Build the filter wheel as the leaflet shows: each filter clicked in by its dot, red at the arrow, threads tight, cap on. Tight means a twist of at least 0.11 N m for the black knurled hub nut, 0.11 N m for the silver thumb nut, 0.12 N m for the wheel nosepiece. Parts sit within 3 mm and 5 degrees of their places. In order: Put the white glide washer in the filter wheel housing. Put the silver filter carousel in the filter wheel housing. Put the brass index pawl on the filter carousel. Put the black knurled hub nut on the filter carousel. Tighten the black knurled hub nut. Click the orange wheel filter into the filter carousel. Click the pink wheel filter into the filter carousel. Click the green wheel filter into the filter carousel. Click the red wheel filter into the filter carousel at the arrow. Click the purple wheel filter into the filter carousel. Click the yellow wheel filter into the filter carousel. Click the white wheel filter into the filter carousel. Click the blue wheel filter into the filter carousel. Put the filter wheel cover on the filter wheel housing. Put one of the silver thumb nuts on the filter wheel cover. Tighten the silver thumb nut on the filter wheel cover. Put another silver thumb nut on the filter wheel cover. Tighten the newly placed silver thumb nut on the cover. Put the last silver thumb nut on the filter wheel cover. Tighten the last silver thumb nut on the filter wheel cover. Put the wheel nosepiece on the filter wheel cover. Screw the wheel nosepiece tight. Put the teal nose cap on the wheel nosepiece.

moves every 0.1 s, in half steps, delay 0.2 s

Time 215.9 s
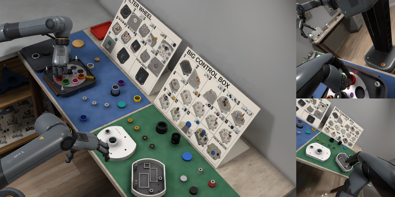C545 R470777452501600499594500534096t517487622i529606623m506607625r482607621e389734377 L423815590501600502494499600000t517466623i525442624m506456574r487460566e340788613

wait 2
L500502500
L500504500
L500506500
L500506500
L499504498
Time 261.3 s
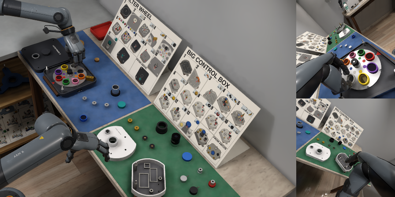C545 R470777452501600499594500534096t517487622i529606623m506607625r482607621e389733377 L436815612500600500432499573007t517471623i525438625m506456574r487460567e337751616

Lt499500500i500501500
Lt500496499i500504499m500500499r500500499
Lt501492499i500507498m500500497r500500497
Lt500499501i500498501m500500501r500500501
Lt500502501
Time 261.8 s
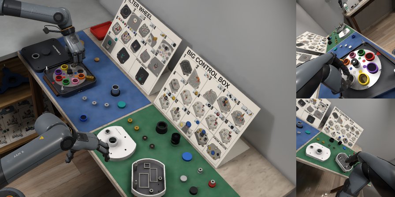C545 R470777452501600499594500534096t517487622i529606623m506607625r482607621e389733377 L436815612500600500432499573003t517468623i525441624m506456574r487460566e337751616

hold
L500502500i500499500
L501504498
L501506498
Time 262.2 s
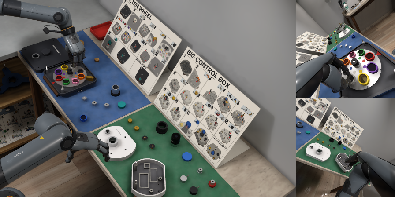C545 R470777452501600499594500534096t517487622i529606623m506607625r482607621e389733377 L436815612500600500432499573002t517467623i525440625m506456575r487460567e337751616

hold
L498504501
L498506499
hold
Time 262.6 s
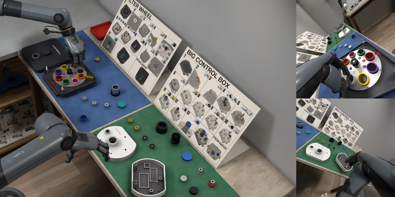C545 R470777452501600499594500534096t517487622i529606623m506607625r482607621e389733377 L437816611500600500432499573003t517468623i525440625m506456575r487460567e338751616

L500506500i500499500
L499508502
L499510502t500499500
L499512502
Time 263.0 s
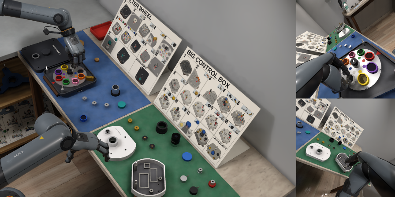C545 R470777451501600499594500534096t517487622i529606623m506607625r482607621e389733377 L437816611500600500432500573003t517468624i525441625m506456575r487460567e338752616

L499514502
L501502502
hold
hold
hold
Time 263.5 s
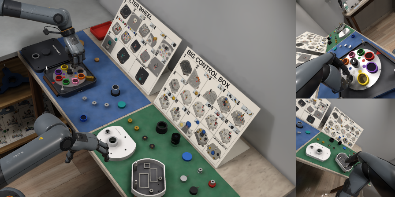C545 R469777451501600499594500534096t517487622i529606623m506607625r482607621e389733377 L436816611500600500432500573003t517467624i525440625m506456575r487460567e338752616

Li500499501
hold
L498500501t499500500
L498494501
L500484500i500499500
L502470499502500499500
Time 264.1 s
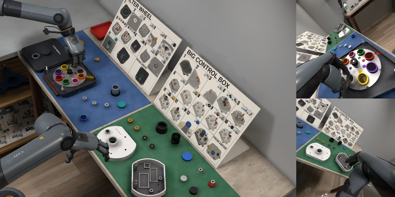C545 R470777452501600499594500534096t517487622i529606623m506607625r482607621e389733377 L436816612500600500432499573003t517467624i525440625m506456575r487460567e338752616

L503460495t501501500
L505454482500504500500
L511458464500510500500t500503500i500498500
L519478441500516500500t500502500
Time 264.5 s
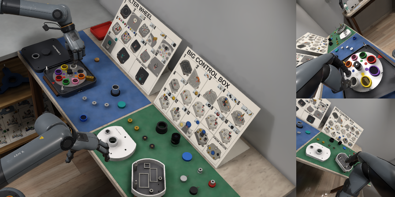C545 R470777452501600499594500534096t517487622i529606623m506607625r482607621e389733377 L437809611500600501432499573004t517468624i525439625m506456575r487460567e337750616

L524496423500520500500t500503500i500497500
L524502416500520500500e537504498
L524502414500522500500t500503500i500498500e540502495
L521504413500522500500i500498500
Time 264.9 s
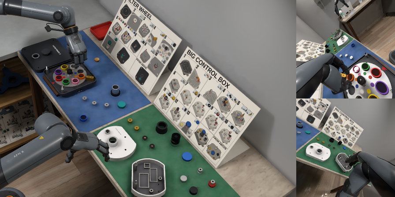C545 R470777452501600499594500534096t517487622i529606623m506607625r482607621e389733377 L441805597500600501442499581008t517471624i525436625m506456575r487460567e341750616

L521506411500520500500t500502500i500498500
L521504413500520500500t500503500i500497500
L520504415498522501500
L519504418498522501500t500504500i500497500e552510485
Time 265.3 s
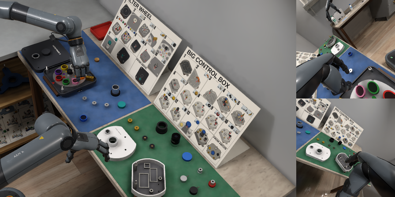C545 R470777451501600499594500534096t517487622i529606623m506607625r482607621e389733377 L446806578500600502455499589012t517473624i525434625m506456575r487460567e350752615

L519506418500520500500t500502500e551506482
L522506415499520498500t500503500i500496500e556504476
Re500502500 L524506416499520498500i500498500
L522502421500520500500t500504500i500497500
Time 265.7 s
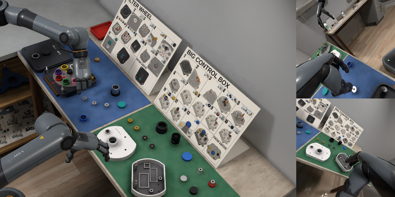C545 R470777452500600499594500534096t517487622i529606623m506607625r482607621e389733377 L450808560500600501470499595017t517477624i526431625m506456575r487460567e361754612

L517508427500520500500
L515520436500516500500t500503500i500497500
L515530450499512498500
L508540471
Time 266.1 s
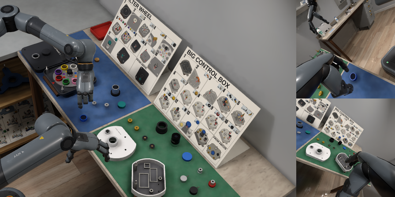C545 R470777451501600499594500534096t517487622i529606623m506607625r482607621e389733377 L455809543500600501485499599022t517480624i526427625m506456575r487460567e374755605

L503544489500502500500
L501542498
L500534500
L499530502
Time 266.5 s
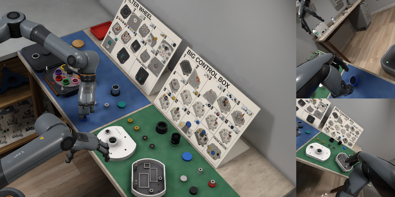C545 R470777451501600499594500534096t517487622i529606623m506607625r482607621e389733377 L457818538500600501489499599024t516482624i526426625m506456575r487460567e379760601

L498522501
L498516501
L498510501
hold
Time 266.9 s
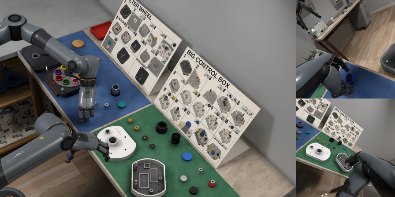C545 R470777452501600499594500534096t517487622i529606623m506607625r482607621e389733377 L457824538500600501489499599024t516482624i526426625m506456575r487460567e380763601

hold
L500502500
Lt500496500i499504500
L500502500t500494500i499507500
Li499507500
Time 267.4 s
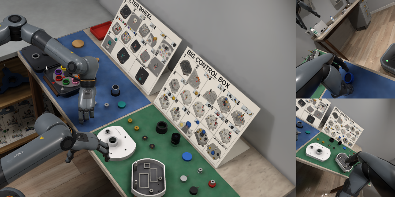C545 R470777451501600499594500534096t517487622i529606623m506607625r482607621e389733377 L457825538500600501489499599024t516482624i526426625m506456575r487460567e380764601

Lt500496500i499507499
Lt500499500i500502499
Lt501497499i500505498m500500499r500500499
Lt501492498i499508498m500500497r500500497
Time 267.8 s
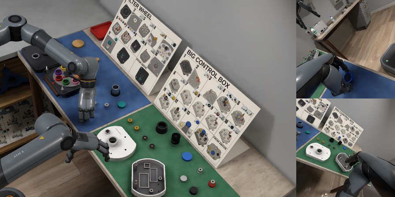C545 R470777452501600499594500534096t517487622i529606623m506607625r482607621e389733377 L457825538500600501489499599016t516477624i525432625m506456575r487460567e380764601

hold
Lm500500497r500500497
Lm500500497r500500497
Lm500500497r500500497
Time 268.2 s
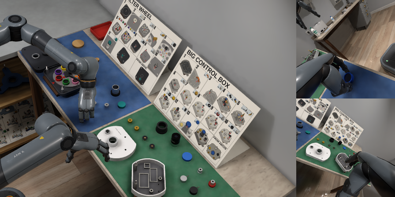C545 R470777452500600499594500534096t517487622i529606623m506607625r482607621e389733377 L457825538500600501489499599014t516476623i525434625m506456573r487460564e380764601

Lt502493499m500500497r500500497
hold
L500498500m500500497r500499497
L500492500
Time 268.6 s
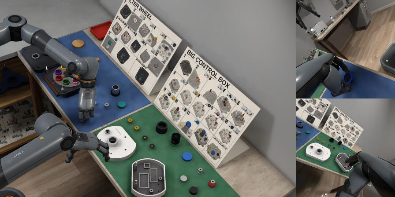C545 R470777452501600499594500534096t517487622i529606623m506607625r482607621e389733377 L457825538500600501489499599014t516476623i525434625m506456569r487459561e380764601

L500484500i499508498m500500497r500499498
L500474500
L501464502m500499498r500499499
Re500500500 L502454501e500476500
